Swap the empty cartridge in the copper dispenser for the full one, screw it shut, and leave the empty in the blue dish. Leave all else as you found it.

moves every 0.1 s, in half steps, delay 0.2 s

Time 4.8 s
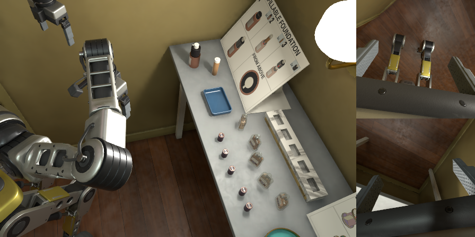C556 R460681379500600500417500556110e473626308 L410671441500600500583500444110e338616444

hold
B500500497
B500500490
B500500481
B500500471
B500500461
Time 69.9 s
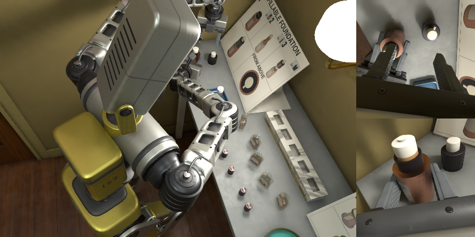C556 R531728483538526589592500461044e545687377 L544707484500600500592500462060e476655463

L515542503502532500500
L506544501502516500500
L502536502
L502522502
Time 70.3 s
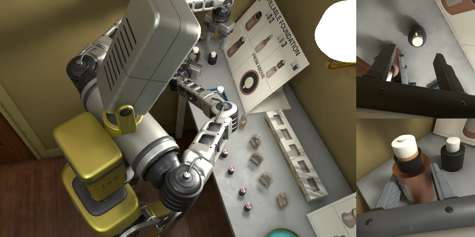C556 R531728483538526589592500461044e545687377 L549714485500600500574500433060e481660461

L500510500
hold
hold
hold
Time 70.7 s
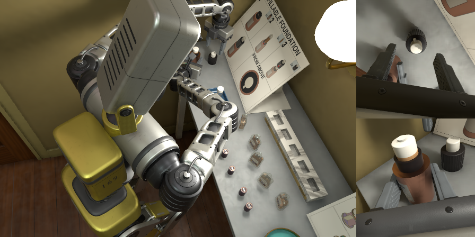C556 R531728483538526589592500461044e545687377 L550718485500600500573500432060e481661461

L502506500
L502514500
L502528502
L500540502
L500548500498500500500e504514497
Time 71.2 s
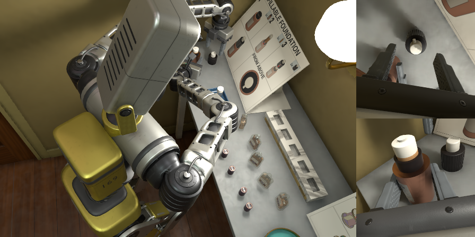C556 R531728483538526589592500461044e545687377 L550720485500600501573500432060e482663461

L502546498e504518497
L502538498e504516497
L502528500e502514498
L502516500
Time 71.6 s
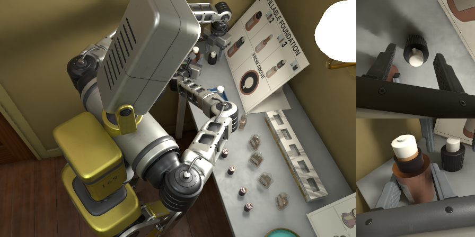C556 R531728483538526589592500461044e545687377 L550730485500600500573500432060e483667461

L500508500
L500502500
hold
L500500500500500500460
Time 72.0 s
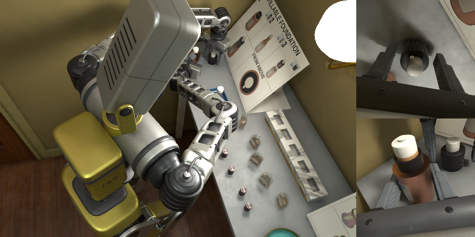C556 R531728483538526589592500461044e545687377 L550733485500600500573500432060e483668460

L500500500500500500460
L500500500500500500460
L500500500500500500490
L500500500500500500490
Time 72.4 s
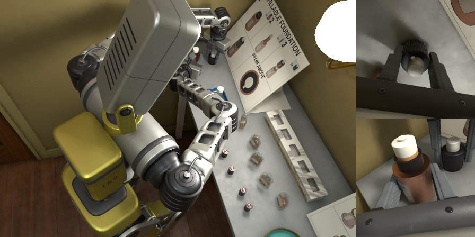C556 R531728483538526589592500461044e545687377 L550733485500600500573500432038e483668460

L500500500500500500490
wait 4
L500488498
L500472498
L500448500
L500430500
L500418500
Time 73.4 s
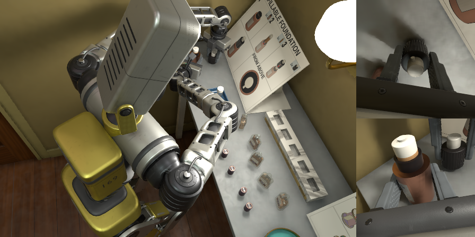C556 R531728483538526589592500461044e545687377 L550729485500600500573500432038e482665461

L498416498500498500500
L493426497500484500500
L487442496500466500500
L480464494498444502500
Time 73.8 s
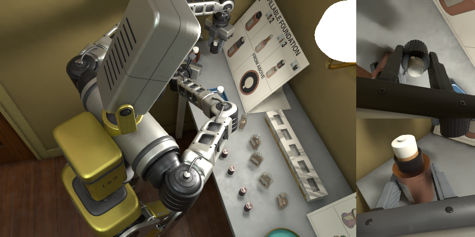C556 R531728483538526589592500461044e545687377 L550712484500600500575500433038e481657461

L474480493498426500500
L468490492500414500500
L466492492500410500500
L468494490500410500500e462482513
